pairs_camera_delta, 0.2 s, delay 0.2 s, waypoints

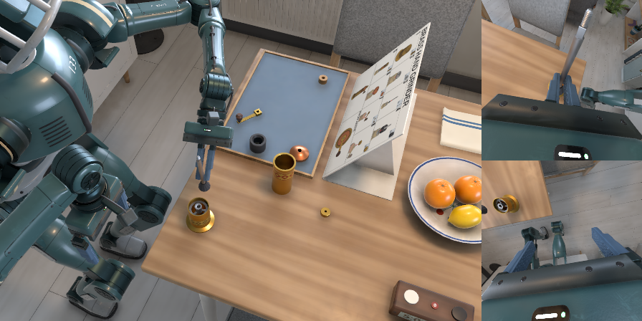R -256 136 920, 0 59 81, -33 76 -56, 110. L -90 35 1133, -14 99 3, -98 -15 11, 9. Base. Camera 1843, 0 -59 -81

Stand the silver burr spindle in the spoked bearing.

R: position x=+0 y=+0 z=+0 | L: position x=-12 y=+27 z=-14 rotation rx=-6.9 ry=-0.2 rz=+2.1 grip=-8 | base forward=+0 left=+1 turn_left=+0.0
